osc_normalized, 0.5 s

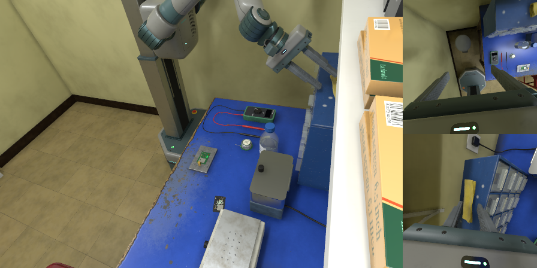R 797 -451 349, 79 2 -61, -61 -2 -79, 45. L 647 -40 521, 0 0 -100, 0 -100 0, 128. Camera 757 -1125 785, -37 60 -70, 91 38 -16

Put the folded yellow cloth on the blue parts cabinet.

[-0.436, -0.017, 0.189, 0.010, 0.006, -0.003, 0.02, 0.000, 0.000, 0.000, 0.000, 0.000, 0.000, -1.00]
